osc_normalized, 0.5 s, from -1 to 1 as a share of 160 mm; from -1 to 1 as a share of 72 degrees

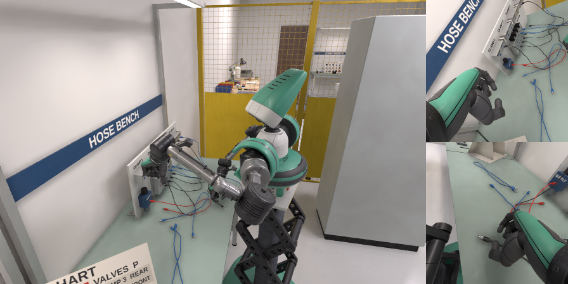R 253 64 33, -35 14 -93, 38 93 0, 10, tips 18 29 106, 17 65 108, 7 44 74, -10 41 66, -21 39 59. L 291 479 386, 0 0 -100, -91 42 0, 10, tips 17 -29 106, 18 -65 108, 6 -44 74, -10 -40 66, -21 -39 59. Base. Camera -275 1049 886, 46 -79 -40, -87 -50 -1

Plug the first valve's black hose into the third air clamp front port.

[-0.118, 0.046, -0.181, 0.002, -0.002, -0.003, 0.78, 0.000, 0.000, 0.000, 0.000, 0.000, 0.000, 0.000, 0.000, 0.000, 0.000, 0.000, 0.000, 0.000, 0.000, 0.000, 0.000, 0.000, 0.000, 0.000, 0.000, 0.000, 0.78, 0.000, 0.000, 0.000, 0.000, 0.000, 0.000, 0.000, 0.000, 0.000, 0.000, 0.000, 0.000, 0.000, 0.000, 0.000, 0.000, 0.000, 0.000]
